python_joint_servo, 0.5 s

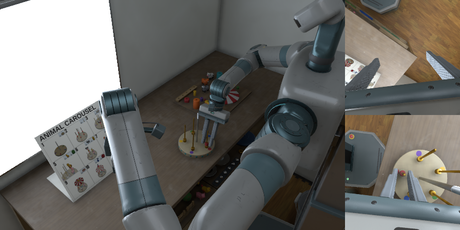R joints 54 44 -84 130 -121 71 -4, 405 -89 812, 1 34 -94, 100 -4 -1, 27. L joints 106 86 -79 125 107 -111 75, 384 481 1154, 0 0 -100, -55 83 0, 128. Torso joints 746. Base. Camera 19 877 1818, 39 -67 -63, -86 -50 -1
right.servo_j([0.936, 0.760, -1.470, 2.262, -2.115, 1.244, -0.064])
right.gripper.move(0.027)
left.servo_j([1.848, 1.501, -1.379, 2.176, 1.863, -1.936, 1.316])
left.gripper.move(0.128)
torso.move(0.746)
base.move(0.000, 0.000, 0.000)

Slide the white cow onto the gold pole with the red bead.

right.servo_j([1.045, 0.777, -1.418, 2.357, -1.990, 1.320, 0.007])
left.servo_j([1.846, 1.502, -1.380, 2.178, 1.862, -1.934, 1.315])
torso.move(0.747)
